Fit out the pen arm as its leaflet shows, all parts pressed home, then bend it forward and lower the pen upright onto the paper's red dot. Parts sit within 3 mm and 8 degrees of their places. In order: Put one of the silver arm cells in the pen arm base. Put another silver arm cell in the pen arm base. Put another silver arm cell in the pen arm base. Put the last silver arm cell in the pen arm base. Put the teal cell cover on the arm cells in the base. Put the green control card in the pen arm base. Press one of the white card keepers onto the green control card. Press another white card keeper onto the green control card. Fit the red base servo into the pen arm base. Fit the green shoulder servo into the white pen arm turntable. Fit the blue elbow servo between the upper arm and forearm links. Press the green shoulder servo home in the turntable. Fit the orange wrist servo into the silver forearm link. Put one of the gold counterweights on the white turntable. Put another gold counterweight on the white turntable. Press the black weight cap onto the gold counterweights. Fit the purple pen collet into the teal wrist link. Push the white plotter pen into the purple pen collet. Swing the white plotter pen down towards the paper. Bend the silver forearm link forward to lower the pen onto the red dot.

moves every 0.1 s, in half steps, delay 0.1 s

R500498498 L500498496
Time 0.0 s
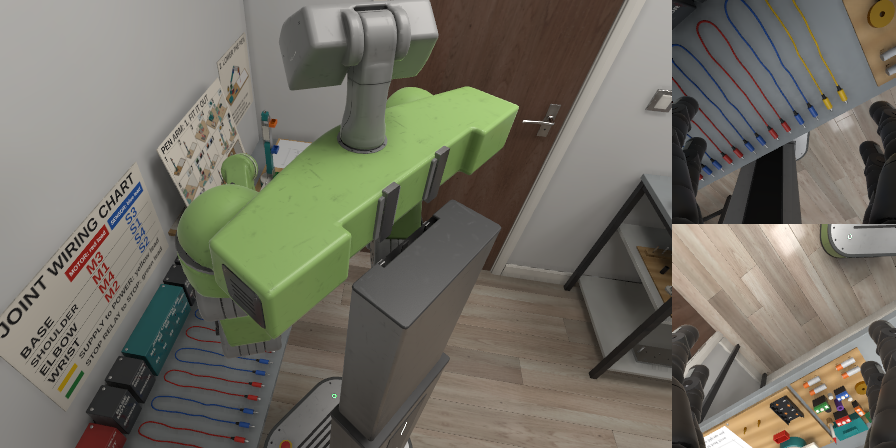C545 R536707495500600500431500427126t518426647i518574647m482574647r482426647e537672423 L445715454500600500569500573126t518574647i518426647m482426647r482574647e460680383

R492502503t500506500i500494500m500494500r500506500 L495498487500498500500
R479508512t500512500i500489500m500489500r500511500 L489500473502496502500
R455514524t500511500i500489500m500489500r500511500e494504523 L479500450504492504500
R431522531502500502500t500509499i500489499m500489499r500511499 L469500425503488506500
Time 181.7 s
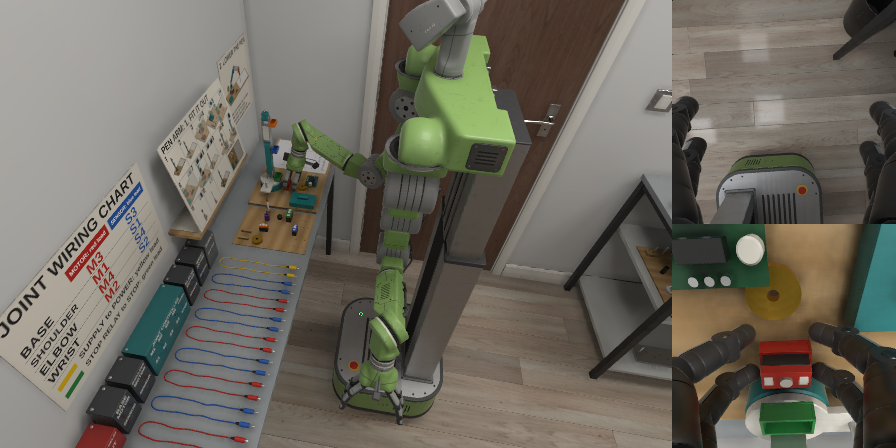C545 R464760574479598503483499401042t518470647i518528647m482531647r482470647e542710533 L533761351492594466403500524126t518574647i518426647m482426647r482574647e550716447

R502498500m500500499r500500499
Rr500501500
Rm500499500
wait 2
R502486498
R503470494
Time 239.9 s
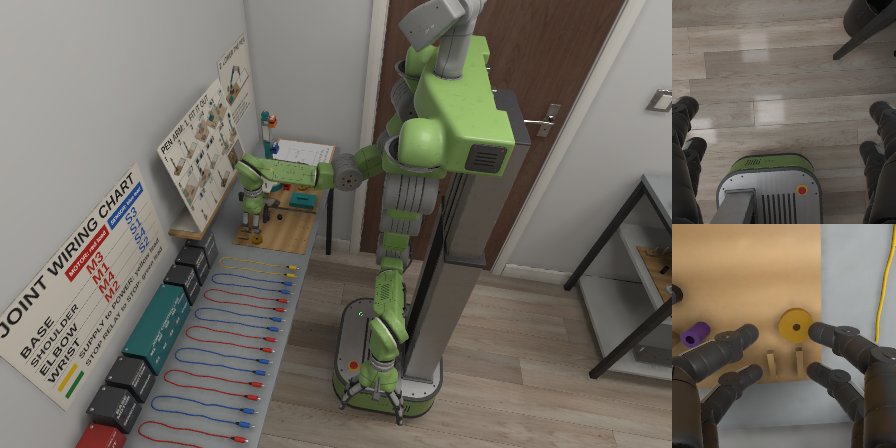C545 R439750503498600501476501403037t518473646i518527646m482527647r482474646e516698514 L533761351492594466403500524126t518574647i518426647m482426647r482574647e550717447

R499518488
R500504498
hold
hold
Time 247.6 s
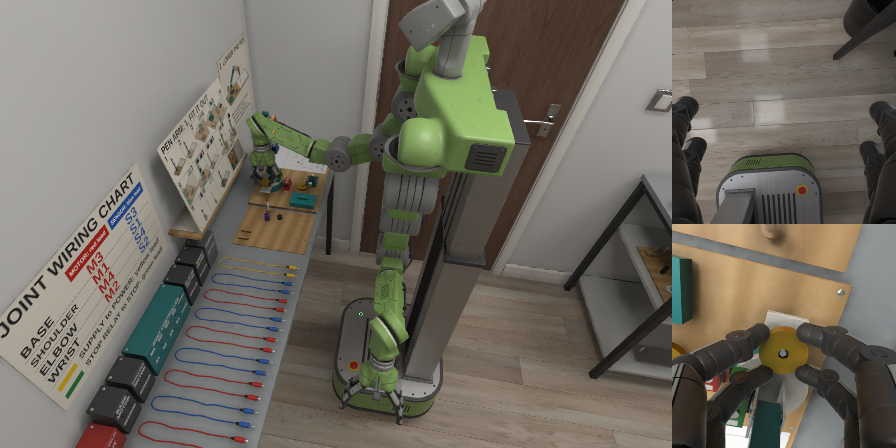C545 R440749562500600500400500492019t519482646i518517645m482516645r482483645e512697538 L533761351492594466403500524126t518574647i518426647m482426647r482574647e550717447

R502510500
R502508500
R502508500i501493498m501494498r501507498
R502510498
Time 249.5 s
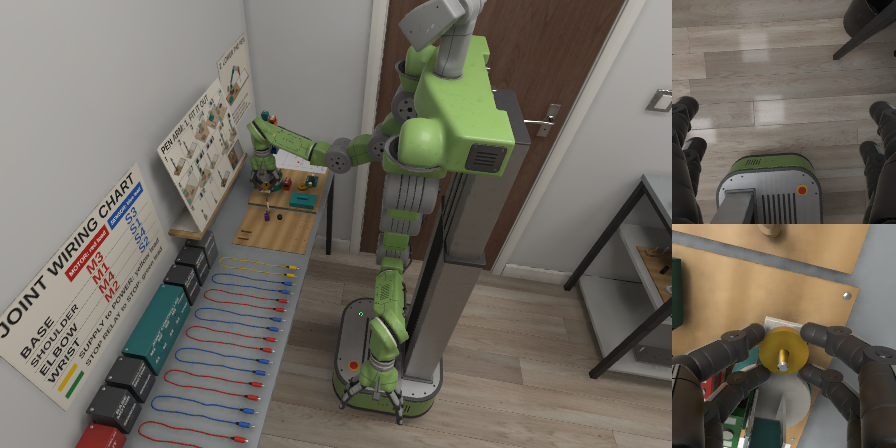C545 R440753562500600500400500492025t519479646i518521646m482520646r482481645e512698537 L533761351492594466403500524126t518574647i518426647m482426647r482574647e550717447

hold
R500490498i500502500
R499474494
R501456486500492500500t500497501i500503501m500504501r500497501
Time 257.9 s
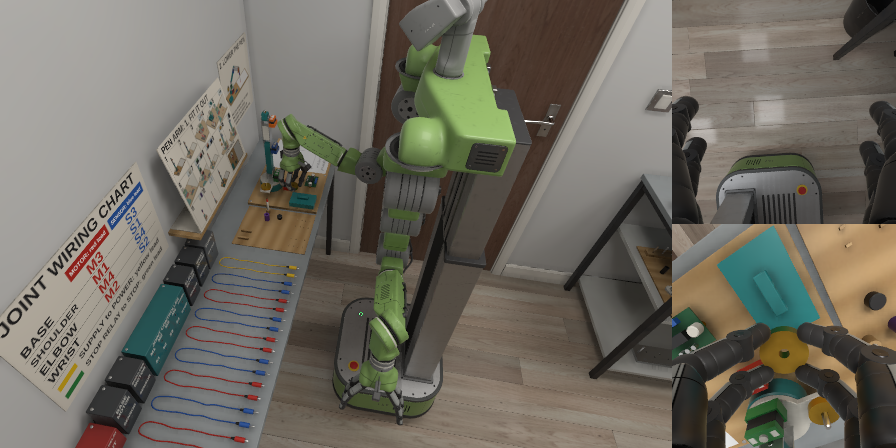C545 R466745554500600501435501424019t519483646i518518645m482517645r482483645e537701529 L533761351492594466403500524126t518574647i518426647m482426647r482574647e550717447

R443482506500554502500
R434484518500554502500
R431488525500554502500
R429490529500554502500
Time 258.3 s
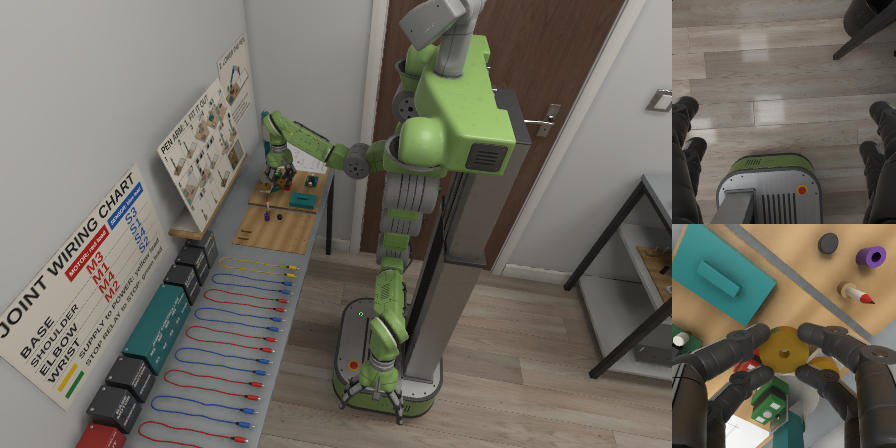C545 R454742555500600501410501455019t519483646i518518645m482517645r482483645e525699532 L533761351492594466403500524126t518574647i518426647m482426647r482574647e550717447

R433492528502550502500
R452506519502536502500
R475520510500520504500
R494518503500508504500
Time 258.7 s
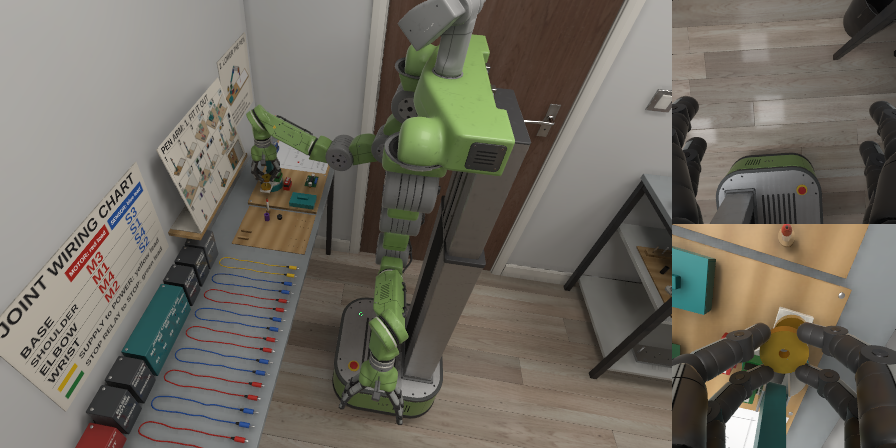C545 R441742561501600501401501488019t519483646i518518645m482517645r482483645e512694537 L533761351492594466403500524126t518574647i518426647m482426647r482574647e550717447

hold
hold
hold
R500500500
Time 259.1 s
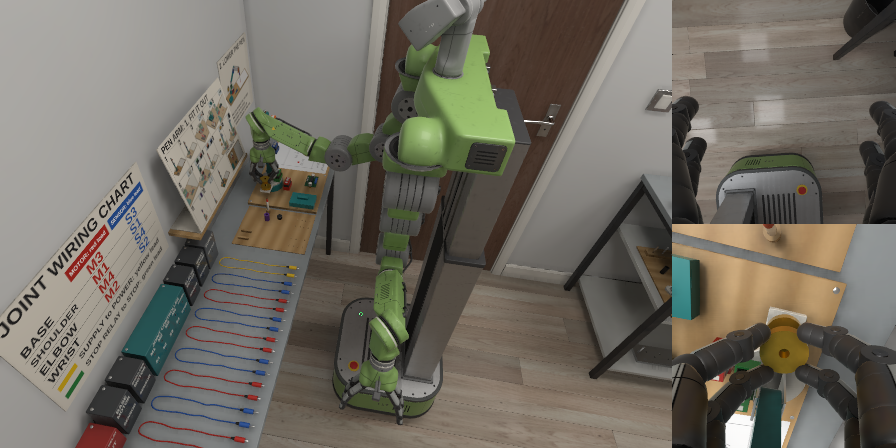C545 R440744561500600501400500492019t519483646i518518645m482517645r482483645e512695537 L533761351492594466403500524126t518574647i518426647m482426647r482574647e550717447

R502504500
R502506500
R504508500
R502508500
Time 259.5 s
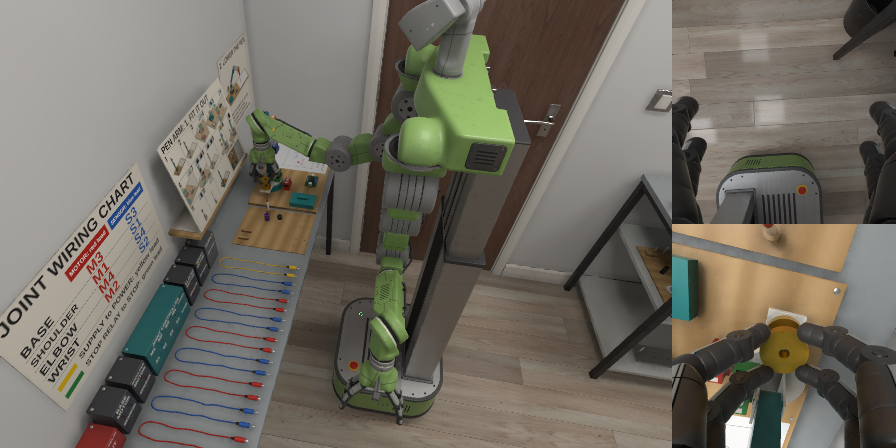C545 R440745561500600501400500492019t519483646i518518645m482517645r482483645e512696537 L533761351492594466403501524126t518574647i518426647m482426647r482574647e550717447

R502510500
R502510500
R502510500
R502508500
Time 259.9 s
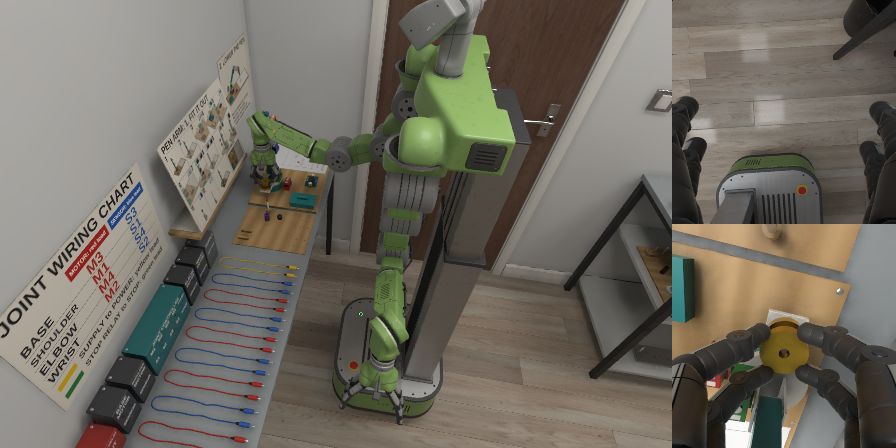C545 R440747561500600501400500492019t519483646i518518645m482517645r482483645e513697537 L533761351492594466403500524126t518574647i518426647m482426647r482574647e550717447

R502508498
R502508498
R500508498
R500508498500502500500
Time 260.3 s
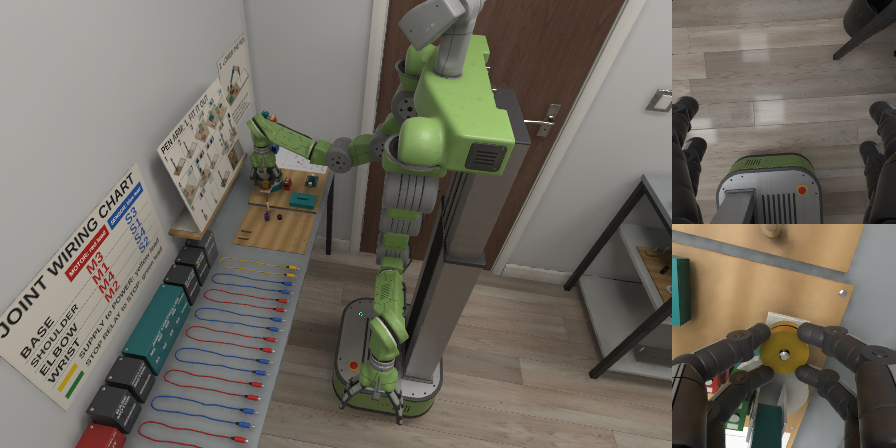C545 R440750561499600501400500492019t519483646i518518645m482517645r482483645e513697537 L533761351492594466403500524126t518574647i518426647m482426647r482574647e550717447

hold
hold
R502498500
hold
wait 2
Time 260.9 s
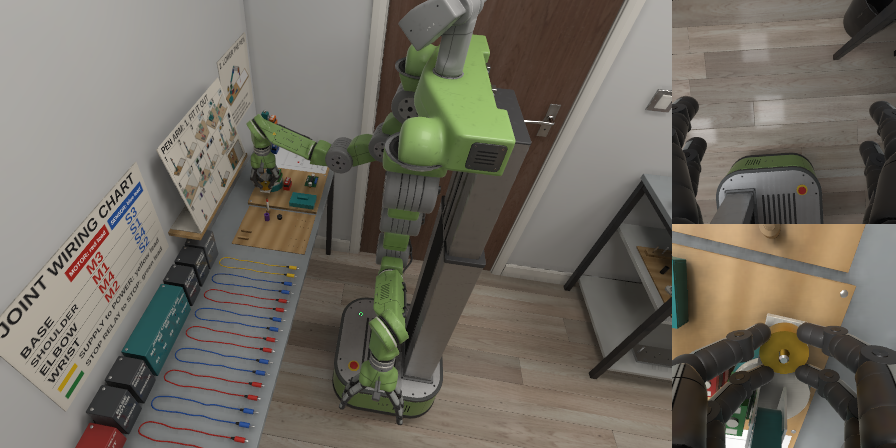C545 R440751561500600501400500493019t519483646i518518645m482517645r482483645e513697537 L533761351492594466403501524126t518574647i518426647m482426647r482574647e550717447

Rt499504499i501494498m501495499
R502500498t500501500i500498500m500498500r500503499
R502502498t500499500i500501500m500501500r500499500
Rt500499500i500501500
Rt500498500i500502500m500502500r500498500
Rt500498500i500502500m500502500r500498500
Rt500496500i500503500m500503500r500497500
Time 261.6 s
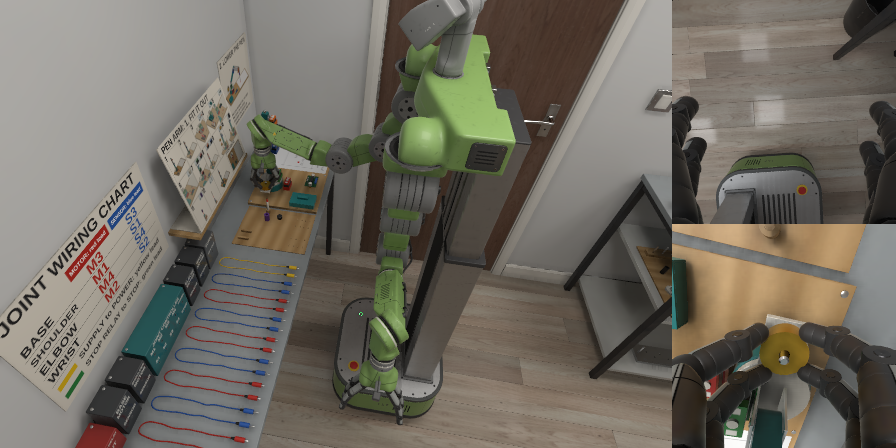C545 R440751561500600501400500493022t519481646i518520646m482519646r482482645e513698537 L533761351492594466403500524126t518574647i518426647m482426647r482574647e550717447

Rm500503500r500497500
Rt500498500i500501500r500498500
Rt500499500i500501500m500502500
Rt500499500i500501500m500502500r500498500
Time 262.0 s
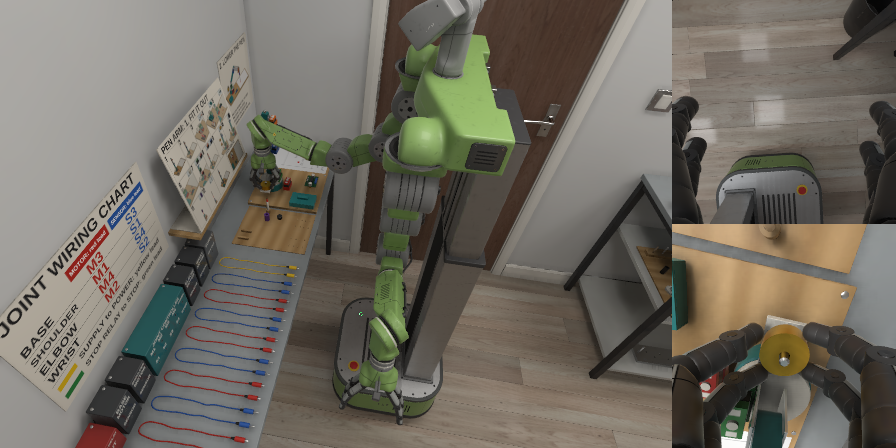C545 R440751561500600501400500493029t519477646i518522646m482522646r482478645e513698537 L533761351492594466403500524126t518574647i518426647m482426647r482574647e550717447

R502488500t500498500i500502500r500498501
R504474498502498500500m500502500r500497501
R522470484512492503500i500502501
R544476464521486508500t499500501i500500501m500500501r500500501
R563484448529480511500t499500500i500499500m500498500r500502500
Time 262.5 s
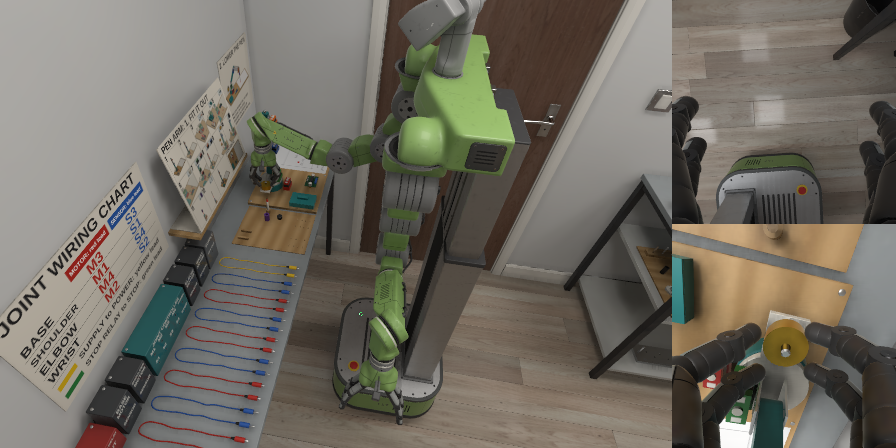C545 R441747560498600504400499490032t519476646i518524646m482524646r482476646e515698535 L533761351492594466403501524126t518574647i518426647m482426647r482574647e550717447

R572490439535476511500t500504499i500493498m500493498r500508498
R565504428541474510500t500503500i500497500m500497500r500502500
R550518420545474510500t500503499i500496499m500497499r500503499
R524530422541476510500t500499501i500502501m500502501r500498501
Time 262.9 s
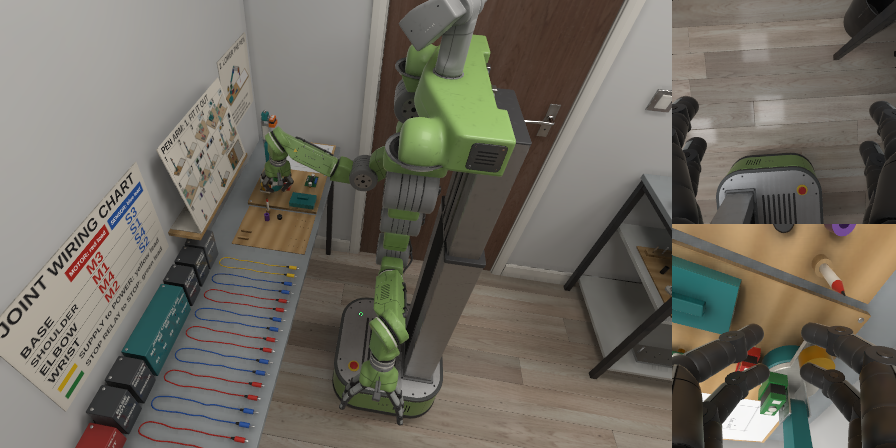C545 R454745548488595527404495474026t518478646i518521645m482520645r482480645e535708524 L533761351492594466403500524126t518574647i518426647m482426647r482574647e550717447

R501538432533480507500t500501500i500499500m500499500r500502500
R491534449524484504500t500504500i500494499m500494499r500507499
R491526465516490502500t500500501i500499500m500500501r500501500
R498514482508494501500i500502501m500502501r500497501
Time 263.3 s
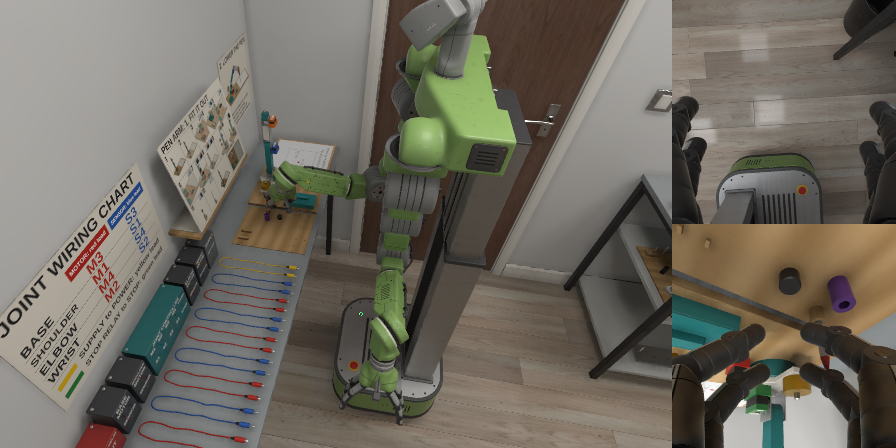C545 R455751535477585548409499459024t518479646i518520646m482519646r482481646e544712518 L533761351492594466403501524126t518574647i518426647m482426647r482574647e550717447

hold
R502498500500500502500t500499500
R502498500
R502500500500500500500
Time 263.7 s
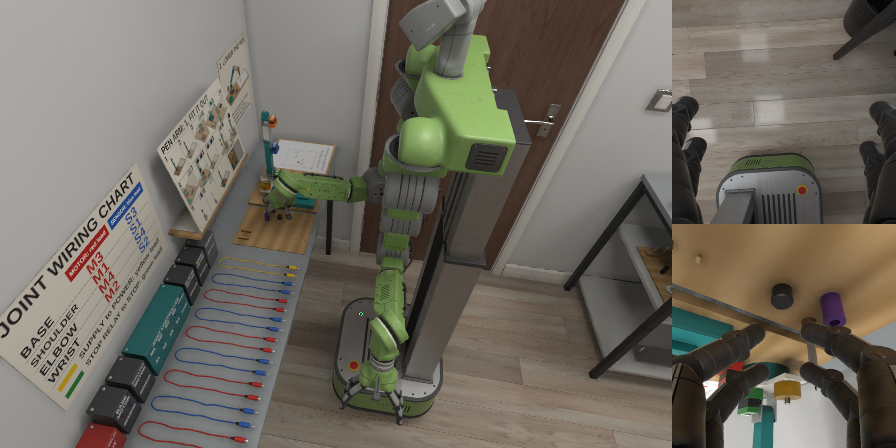C545 R454753532476583551410501457026t518478647i518521647m482521647r482479647e544713517 L533761351492594466403501524126t518574647i518426647m482426647r482574647e550717447

hold
R500506500
R500516500
R502526502
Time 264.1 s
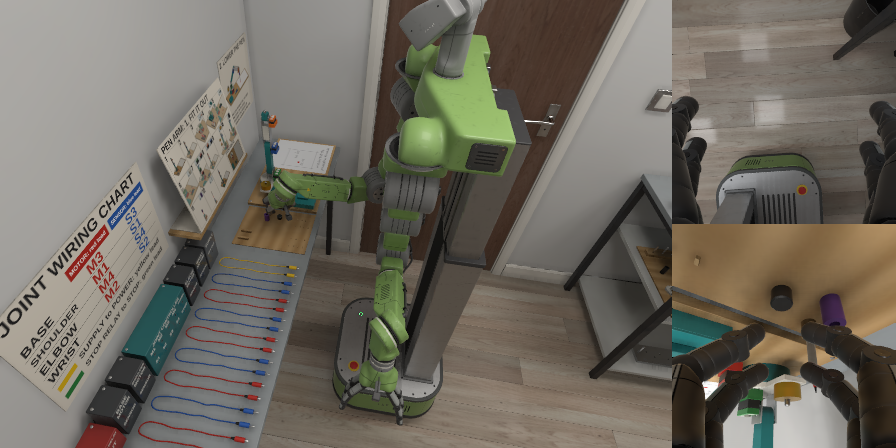C545 R454754532476583551410500457027t518478647i518521647m482521647r482479647e544713517 L533761351492594466403500524126t518574647i518426647m482426647r482574647e550717447

R504534502
R502532502
R502526500
R502514500
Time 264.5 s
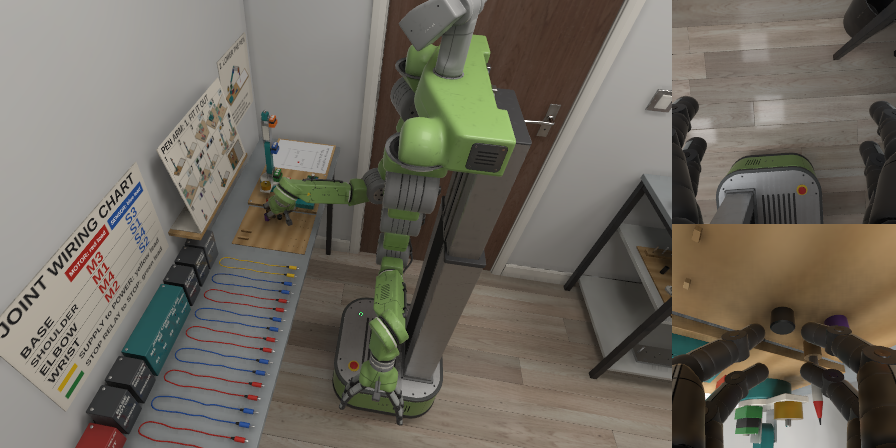C545 R454761533476583551410501457027t518478647i518521647m482521647r482479647e544714517 L533761351492594466403500524126t518574647i518426647m482426647r482574647e550717447

hold
R502500500
Rt500502500i500498500m500498500r500502500
Rt500506500i500495500m500495500r500505500
hold
Rt500506500i500495500m500495500r500505500
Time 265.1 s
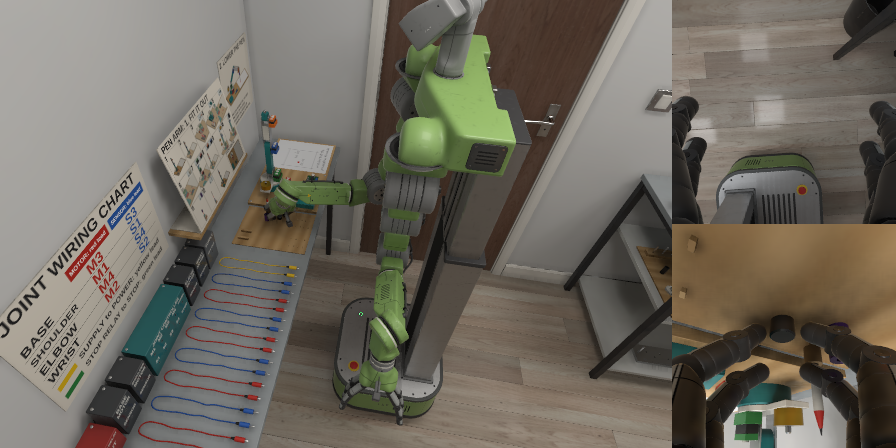C545 R454762533476583551410500457024t518480647i518520647m482520647r482480647e544714517 L533761351492594466403500524126t518574647i518426647m482426647r482574647e550717447

Rt500504500i500495500m500495500r500505500
Rt500504498i500494498m500495498r500505498
Rt500504498i500492497m500495498r500506498
Rt500506498i500490497m500494498r500506498
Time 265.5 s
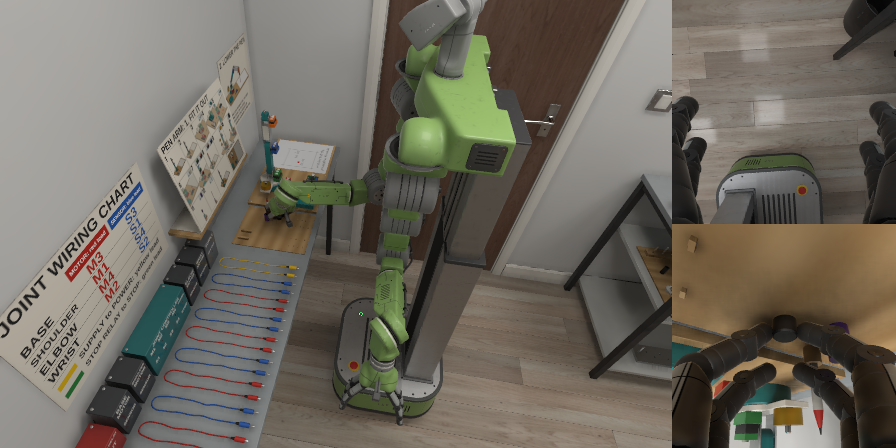C545 R454762532476583551410500457017t518485647i518518647m482514646r482486647e544714517 L533761351492594466403500524126t518574647i518426647m482426647r482574647e550717447

Ri500493498m500497499r500503499
Rt500505499m500499500
hold
Rt500505498
R500502502
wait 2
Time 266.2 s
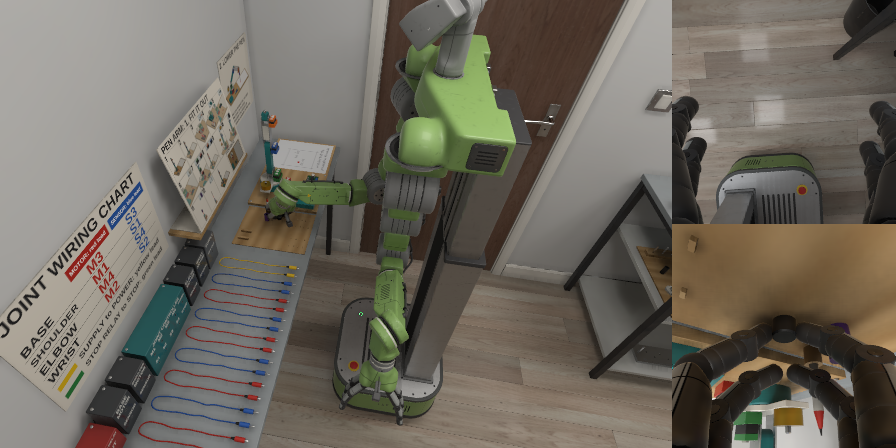C545 R454762533476583551410500457015t518485647i518516647m482509645r482491644e544714517 L533761351492594466403500524126t518574647i518426647m482426647r482574647e550717447

R502496500
R502488502
R507478507
R513470513
R513456531500496500500
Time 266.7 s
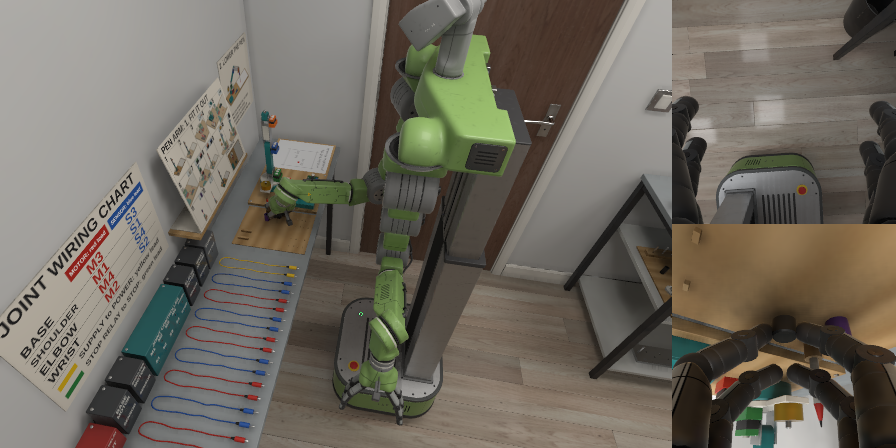C545 R455760533476583551410500457015t518485647i518517647m482509645r482491644e545714517 L533761351492594466403501524126t518574647i518426647m482426647r482574647e550717447

R503444553500492500500
R485442569500488500500
R467446575502486500500
R452450576502488500500
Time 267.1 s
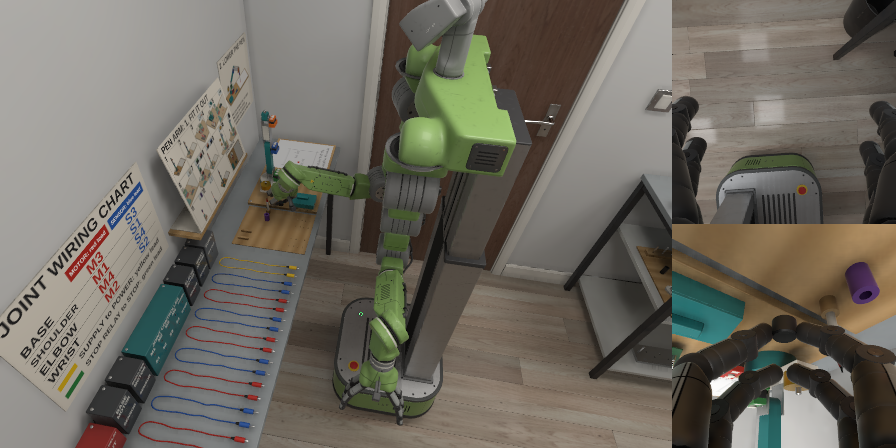C545 R456751541474583549412500453015t518485647i518517647m482509645r482491644e547713519 L533761351492594466403500524126t518574647i518426647m482426647r482574647e550717447

R445454573500490500500
R439458568500492500500
R442470559502494500500
R460494538502496500500
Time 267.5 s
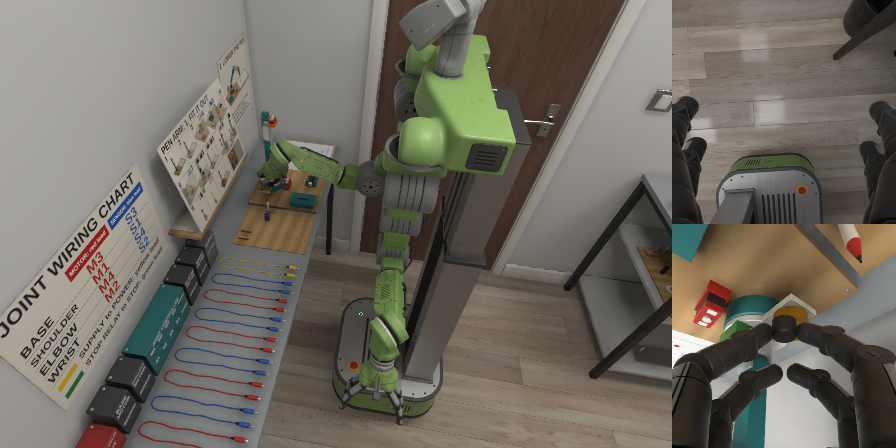C545 R444740558470583547416500445015t518485647i518517647m482509645r482491645e536710523 L533761351492594466403500524126t518574647i518426647m482426647r482574647e550717447

R482516516t500506498i500492498m500499500
R498518504r500501500
Rt500505498i500493498m500501500r500500501
Rm500501500
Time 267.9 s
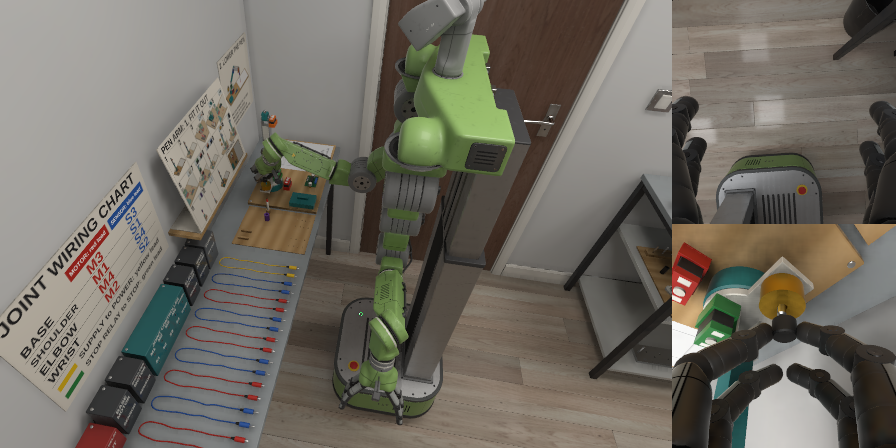C545 R438741563469583547417501444015t518485647i518517647m482509645r482491645e531709525 L533761351492594466403501524126t518574647i518426647m482426647r482574647e550717447

Rr500499500
hold
R502504502500500502500
R504506502
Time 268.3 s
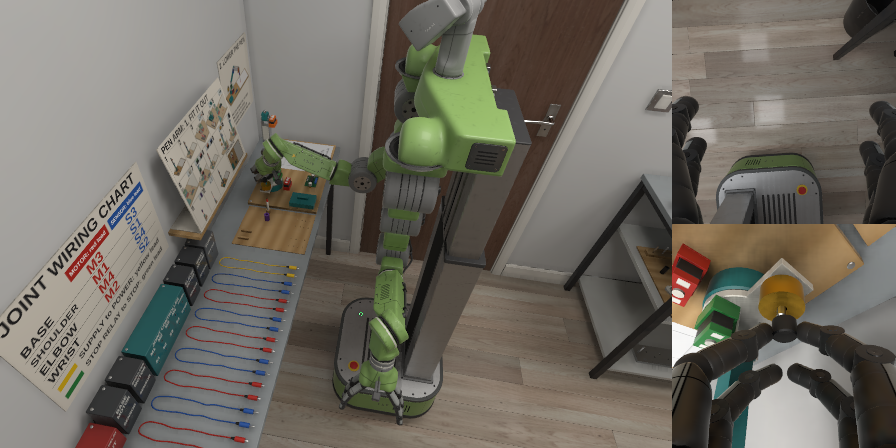C545 R438742563469583547417501444015t518485647i518517647m482510645r482491645e531709525 L533761351492594466403501524126t518574647i518426647m482426647r482574647e550717447

R506510503
R504510500
R502510500
R502510500
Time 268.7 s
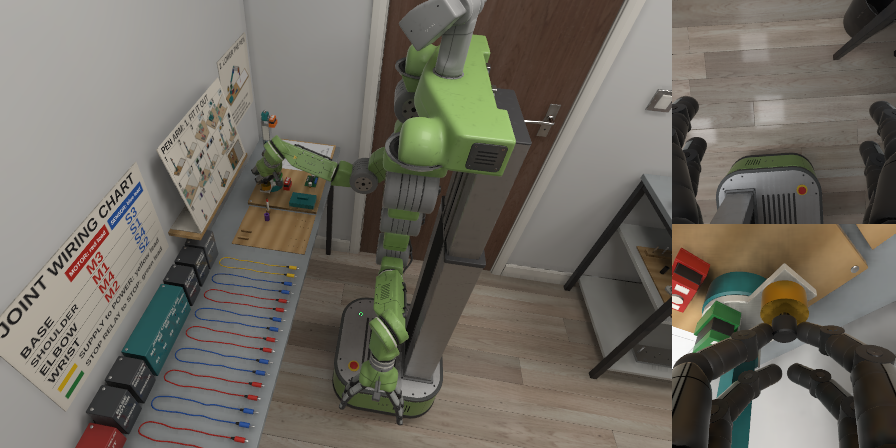C545 R438744564468583547417500444015t518485647i518517647m482510645r482490645e533709525 L533761351492594466403500524126t518574647i518426647m482426647r482574647e550717447

R502506500
hold
hold
hold
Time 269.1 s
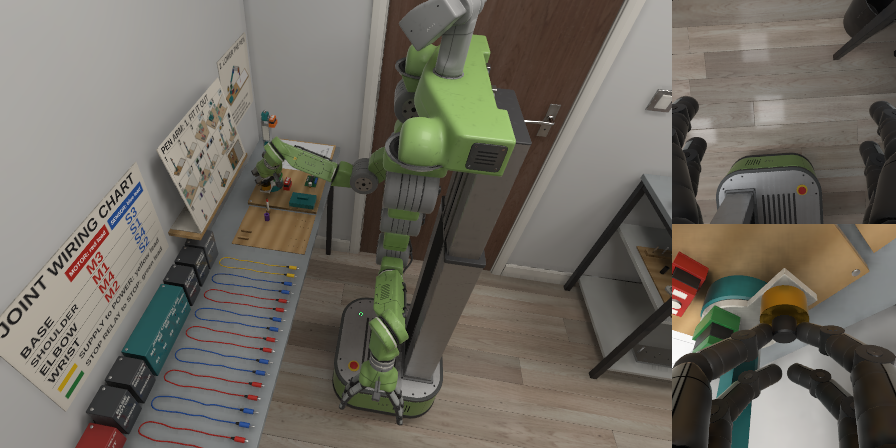C545 R438745564468583547417500444015t518485647i518517647m482510645r482490645e533710525 L533761351492594466403500524126t518574647i518426647m482426647r482574647e550717447

R502498500t500504499i500494498m500499500r500501500
Rt500501500i500498500
Rt500499500i500501500m500501500r500499500
Rt500499500i500502500m500502500r500498500
Rt500498500i500502500m500503500r500497500
Rt500498500i500503500m500504500r500496500
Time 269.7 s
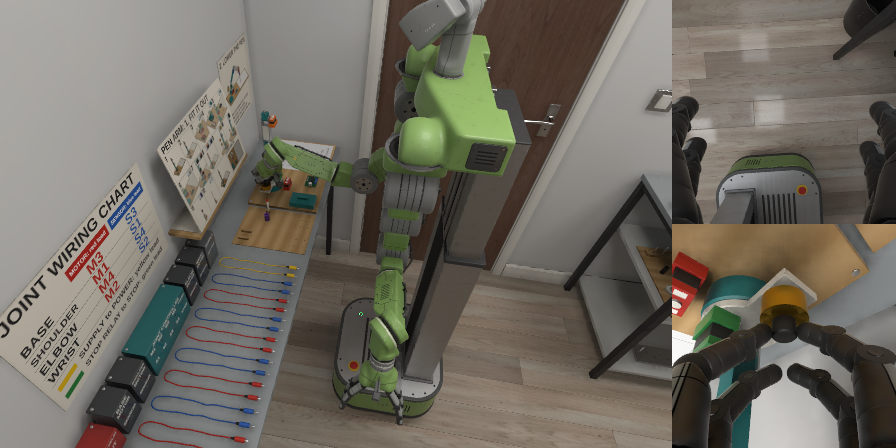C545 R438745564468583547417500444019t518483647i518518647m482511645r482490645e533710525 L533761351492594466403501524126t518574647i518426647m482426647r482574647e550717447

Rt500495500i500505500m500507501r500493501
Ri500503499m500508501r500492501
Rm500507501r500493501
Rm500505501r500495501
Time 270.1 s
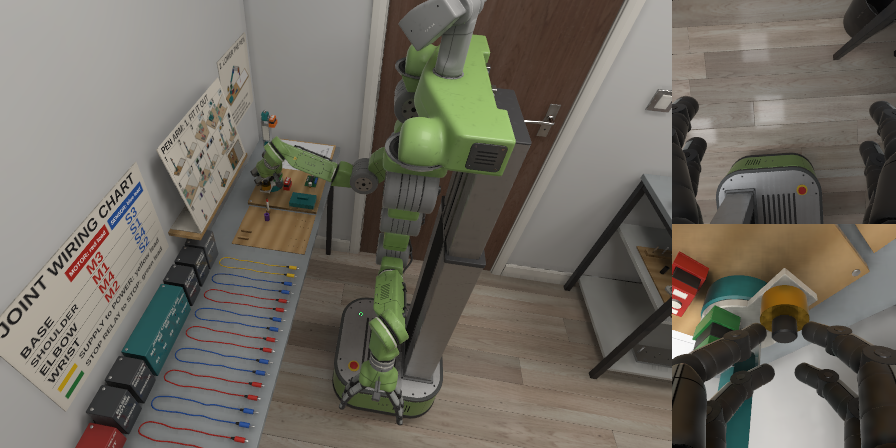C545 R438745564468583547417500444026t518479647i518522647m482516645r482484645e533710525 L533761351492594466403500524126t518574647i518426647m482426647r482574647e550717447

hold
R500492500
R500484500
R500480500
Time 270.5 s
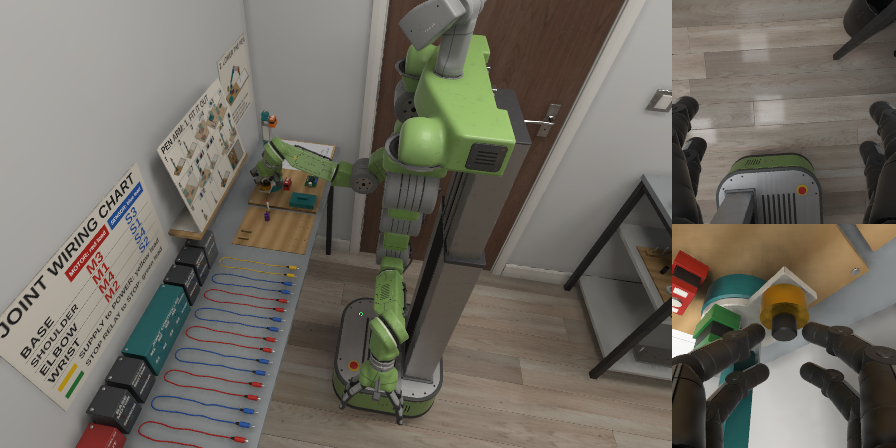C545 R438745564468583547417500444027t518478647i518522646m482521646r482479646e533710525 L533761351492594466403500524126t518574647i518426647m482426647r482574647e550717447

R500482500
hold
R500494500
hold
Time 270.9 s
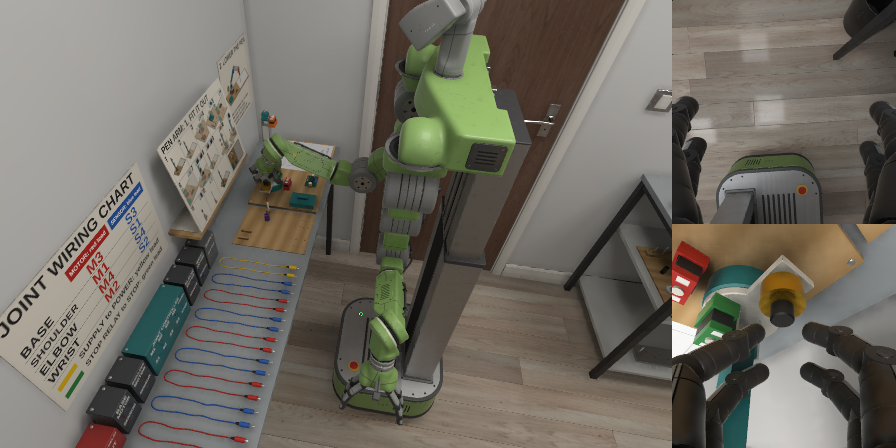C545 R438741564468583547417500444027t518478647i518522646m482521646r482479646e532709525 L533761351492594466403500524126t518574647i518426647m482426647r482574647e550717447

Rt500506499i500496500m500496500r500504500
hold
Rt500506499i500496500m500496500r500504500
Rt500505500i500496500m500496500r500504500
Rt500504500i500496500m500496500r500504500
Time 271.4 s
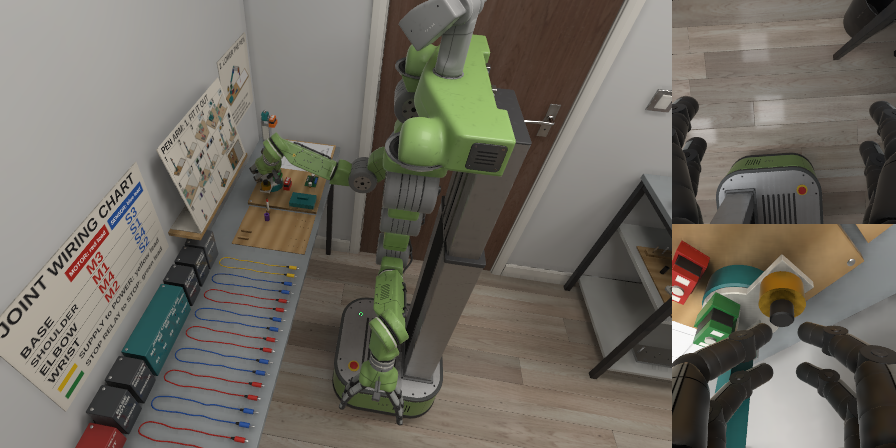C545 R438741564468583547417500444018t518484646i518518646m482517646r482483646e532709525 L533761351492594466403500524126t518574647i518426647m482426647r482574647e550717447

Rt500504500i500496500m500496500r500504500
Rt500504500i500496500m500495500r500504500
Rt500504500i500496500m500496500r500504500
Rt500504500i500496500m500495500r500504500
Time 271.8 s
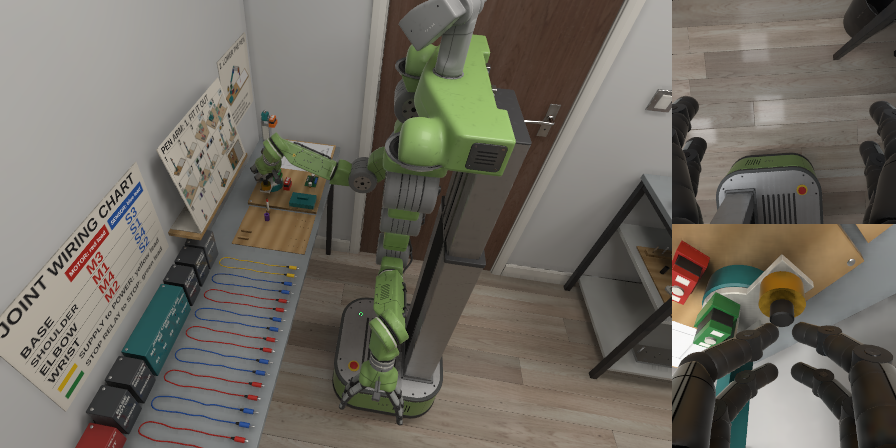C545 R438741564468583547417500444009t518489646i518514646m482513646r482487646e532709525 L533761351492594466403500524126t518574647i518426647m482426647r482574647e550717447

Rt500504500i500495500m500495500r500504500
Rt500504500i500495500m500495500r500504500
Rt500503500i500495500m500495500r500504500
R502500500i500495500r500505500
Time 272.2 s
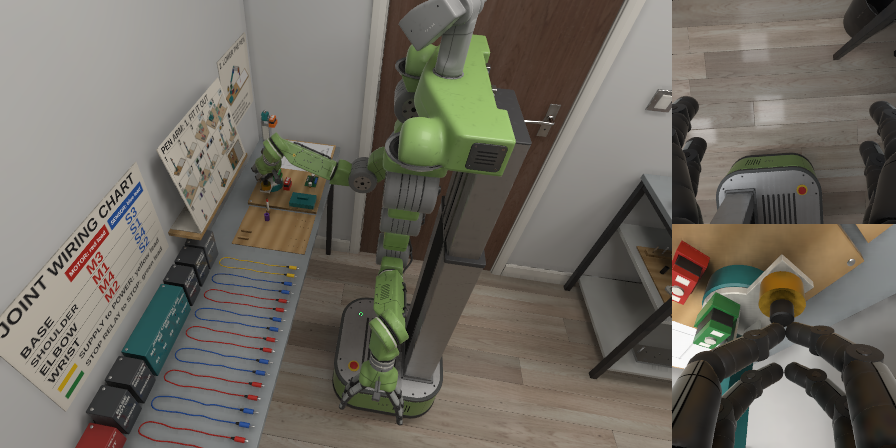C545 R438741564468583547417500444000t518494646i518509647m482507647r482492646e532709525 L533761351492594466403500524126t518574647i518426647m482426647r482574647e550717447

R502504500t500503499i500495498m500496498r500504498
R502508500t500511495i500484492m500484492r500515492
R502510500t500520489i500473484m500473483r500526484
R504512500t500525485i500466478m500466477r500533478
